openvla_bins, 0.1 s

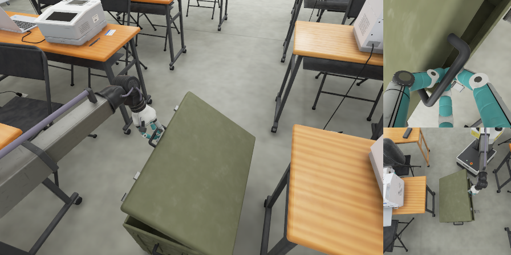R -149 33 877, 29 71 64, -90 -3 44, 0, tips 0 -10 142, 5 -1 144, -4 -1 145. Camera 1352, -4 -67 -74

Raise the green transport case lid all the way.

129 128 127 128 128 128 66 128 128 128 128 128 128 129 128 127
